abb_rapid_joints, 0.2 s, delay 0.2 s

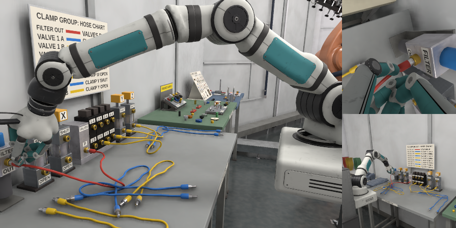R joints -35 50 62 -19 44 112, 746 407 142, 48 5 -88, 37 -92 15, 21, tips 0 -13 144, -20 7 93, 15 22 147, -10 13 147, 12 4 124. Torso joints 670. Base. Camera 159 806 393, 40 -89 -22, -91 -41 1
MoveAbsJ [-34.7,49.8,61.6,-19.2,44.1,111.7], vmax, fine, tool0;
g_MoveTo 20.9;
Set_thumb [0.0,-12.5,143.9];
Set_index [-19.9,6.8,93.1];
Set_middle [15.0,21.9,146.5];
Set_ring [-9.9,12.9,146.9];
Set_little [12.5,3.7,124.3];
Set_torso [670.4];
Set_base [0.0,0.0,0.0];

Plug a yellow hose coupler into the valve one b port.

MoveAbsJ [-35.4,45.4,65.4,-19.4,45.2,111.9], vmax, fine, tool0;
g_MoveTo 22.2;
Set_thumb [0.0,-14.7,146.0];
Set_index [-20.0,6.7,93.9];
Set_middle [15.0,21.8,146.6];
Set_ring [-9.8,12.9,146.9];
Set_little [12.7,3.6,124.0];
Set_base [0.1,0.0,0.0];
